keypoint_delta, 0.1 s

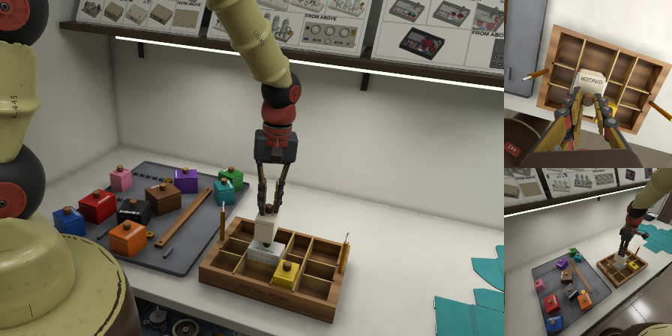R 72 496 805, -1 100 0, 100 1 0, 19. Base. Camera 1545, 3 45 89, 100 -6 0

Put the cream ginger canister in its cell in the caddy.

R548500515521500501484499499 B500500500
